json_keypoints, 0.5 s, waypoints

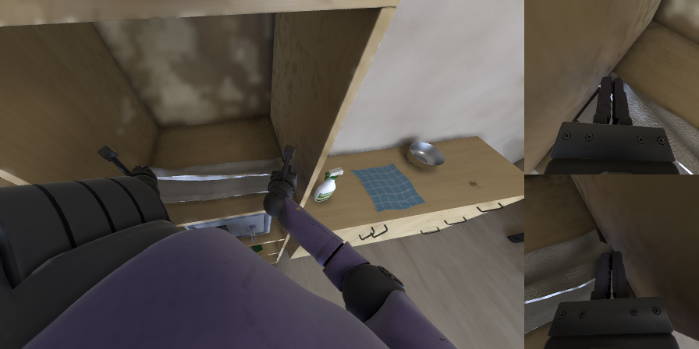R 386 169 1308, 86 29 -43, 37 -92 12, 3. L 113 529 1323, 23 88 -41, 97 -25 0, 3. Head 35 55. Camera 72 46 1749, 47 33 -82, 57 -82 0
{"right": {"points": [283.7, 133.8, 1359.1, 382.1, 179.1, 1306.3, 390.6, 158.3, 1309.1]}, "left": {"points": [85.6, 423.0, 1373.1, 124.3, 525.8, 1323.4, 102.2, 531.6, 1323.5]}, "head": [0.609, 0.960]}

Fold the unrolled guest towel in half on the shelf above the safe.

{"right": {"points": [291.7, 143.8, 1385.3, 394.7, 190.2, 1343.6, 402.0, 171.7, 1346.0]}, "left": {"points": [128.7, 453.1, 1389.1, 173.1, 561.8, 1362.3, 153.1, 568.0, 1362.4]}}
